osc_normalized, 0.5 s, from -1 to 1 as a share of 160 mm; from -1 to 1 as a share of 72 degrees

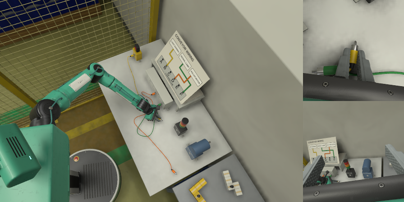R 465 -245 660, 81 57 -15, 56 -82 -10, 110. L 663 312 16, 56 -31 -76, -48 -88 1, 13. Base. Camera 468 -140 1460, 10 38 -92, 99 -16 5

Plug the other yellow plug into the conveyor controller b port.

[0.000, 0.000, 0.000, 0.000, 0.000, 0.000, -1.00, -0.054, 0.142, 0.288, 0.001, 0.001, 0.061, 0.99, 0.000, 0.000, 0.000]
